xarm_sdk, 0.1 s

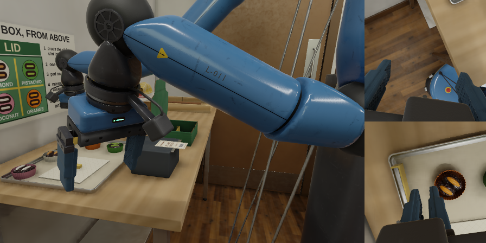R 618 -322 874, -5 -13 -99, -97 26 1, 14. L 425 135 933, 22 -26 -94, -76 -64 0, 94. Base. Camera 324 482 1100, -7 -97 -24, -100 7 3
right.set_servo_cartesian([618.1, -322.1, 874.4, 179.2, -8.0, -105.1])
right.set_gripper_position(126)
left.set_servo_cartesian([424.8, 134.8, 933.3, -179.9, -20.3, -49.9])
left.set_gripper_position(850)
base.move(0.0, 0.0, 0.0)

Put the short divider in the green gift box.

right.set_servo_cartesian([639.1, -331.8, 866.0, 179.8, -8.0, -105.1])
left.set_servo_cartesian([424.6, 135.0, 933.4, -180.0, -20.3, -49.9])
base.move(0.2, 0.1, 0.0)
